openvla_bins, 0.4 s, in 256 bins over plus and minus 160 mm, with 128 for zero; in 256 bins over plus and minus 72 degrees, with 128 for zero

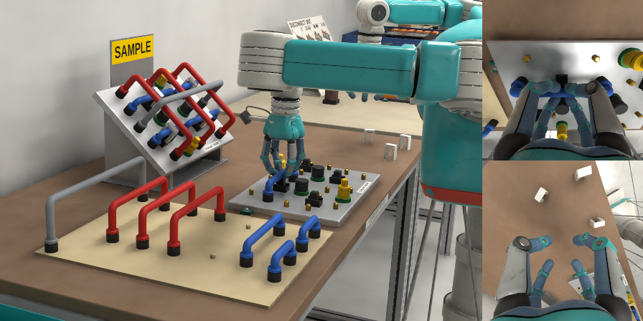R 322 -171 1843, -3 96 28, -19 27 -94, 45, tips 0 -29 123, 29 0 123, 0 30 123, -30 0 123. L 85 23 1479, -3 96 28, -36 -27 89, 14, tips 0 13 121, 14 0 121, 0 -14 121, -14 0 121. Base. Camera 477, 3 -96 -27

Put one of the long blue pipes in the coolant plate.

128 128 128 128 128 128 91 128 128 128 128 128 128 128 128 128 128 128 128 129 120 127 128 128 128 1 128 128 128 128 128 128 128 128 128 128 128 128 128 128 128
